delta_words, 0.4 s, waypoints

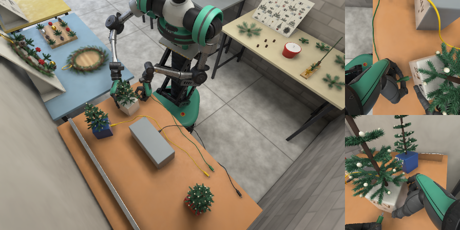R -282 948 677, 57 69 -44, -61 0 -79, 60, tips 15 -3 125, 14 101 125, 7 43 69, -10 41 62, -21 40 55. L -206 964 721, -75 66 -5, -61 -67 43, 1, tips 18 -34 106, 18 -56 108, 6 -45 63, -10 -43 56, -22 -42 51. Base. Camera 1776, 2 85 52, 100 -2 0

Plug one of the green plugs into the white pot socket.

R right 2 down 1 near 1 tipaway 0 close 15t502536499i502464503m500500496r500501497l501501498 L left 1 down 1 near 3 tipaway 1 tipright 1 close 1t501492496i501508496m500501501r500501500l500500500 B500500500
